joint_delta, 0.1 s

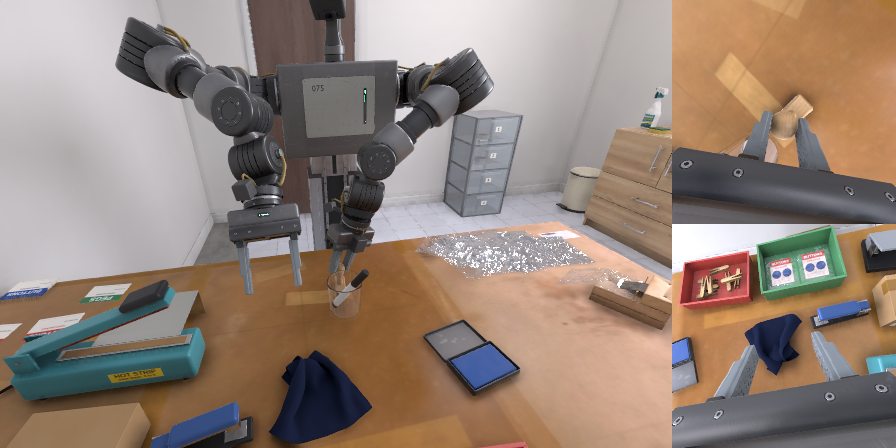R joints 109 24 -125 93 -45 -18 -27, 701 -199 218, 61 5 -79, 8 -100 0, 65. L joints 98 -4 -128 92 -33 6 34, 471 -64 67, -4 -30 -95, -44 86 -26, 29. Torso joints 721. Camera 1096 -142 518, -88 10 -46, 14 99 -4

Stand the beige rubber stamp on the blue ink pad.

R500500500501500500501500 L520514512532490495519471
